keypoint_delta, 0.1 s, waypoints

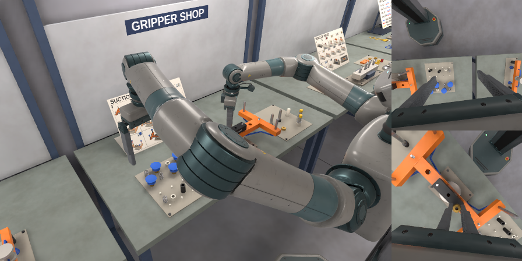R 151 722 1029, 1 100 0, -23 0 -97, 25. L -141 512 604, 0 100 0, -73 0 -69, 128. Base. Camera 887, -1 59 81, 100 2 0

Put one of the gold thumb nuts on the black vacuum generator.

R499504498494500476506500524 L501500500499499501500500501 B500500500
